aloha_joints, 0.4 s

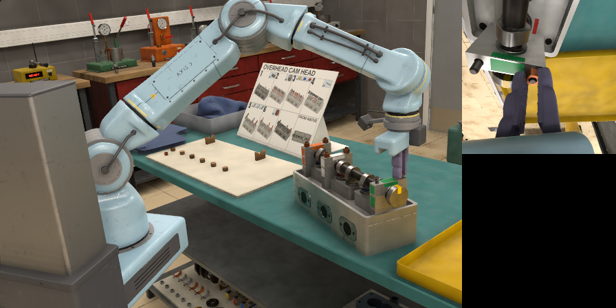R joints 47 51 -42 78 13 76 -3, 276 -568 166, 0 -1 -100, 93 -36 0, 12. Torso joints 502. Base. Camera -688 -627 535, 87 39 -32, 38 -92 -9
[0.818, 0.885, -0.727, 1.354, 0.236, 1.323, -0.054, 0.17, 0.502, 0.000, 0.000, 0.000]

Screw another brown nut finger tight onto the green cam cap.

[0.761, 0.938, -0.869, 1.345, 0.329, 1.396, 0.289, 0.00, 0.501, 0.000, 0.000, 0.000]
